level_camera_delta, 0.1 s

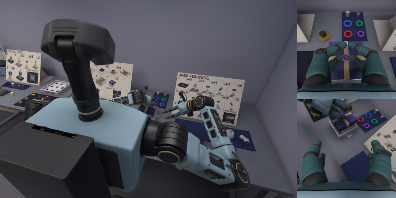R 145 566 695, -51 65 57, 74 0 67, 112, tips 19 -66 131, 19 66 131, -19 66 131, -19 -66 131. L -4 613 842, 23 65 73, 95 0 -30, 2, tips 19 11 129, 19 -7 127, -19 -16 130, -19 15 131. Base. Camera 720, 0 57 82, 100 0 0

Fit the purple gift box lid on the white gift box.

R500500500500500500499i500500500m500499500r500500500 L500510500t500501500m500509497r500491497
